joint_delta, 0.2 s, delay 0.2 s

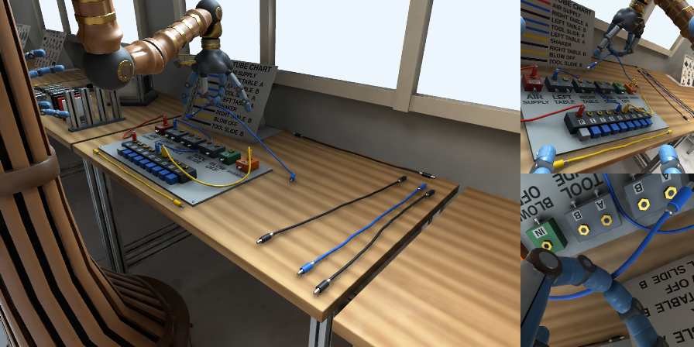R joints -84 9 65 105 -8 -109 -6, 512 -35 171, 0 0 -100, 92 39 0, 0, tips 0 -8 164, 121 0 174, 0 9 164, -121 0 174. L joints 13 -56 33 98 126 -90 34, 123 298 244, 84 -55 2, -19 -26 95, 195, tips 0 110 179, 110 0 179, 0 -109 179, -109 0 179. Torso joints 622. Camera -220 -1006 505, 63 64 -44, 72 -70 0

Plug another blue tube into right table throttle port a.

R503501500499499500497501t500504497i500500500m500493495r500500500 Lt500501500i500500500m500500500r499500500
